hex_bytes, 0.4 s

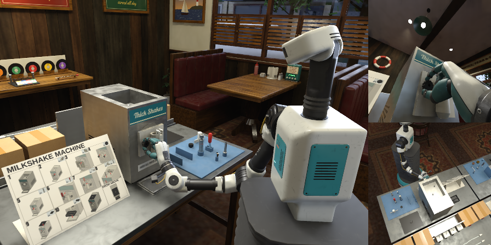R -157 543 1104, -74 0 67, 17 -97 19, 13, tips 17 26 124, 23 64 126, 6 45 69, -10 42 62, -22 41 56. Base. Camera 759, 1 36 93, 100 -3 0

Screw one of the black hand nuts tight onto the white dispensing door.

800800800800800800FFF8157908277D287482E800800800800800800800800800800800800
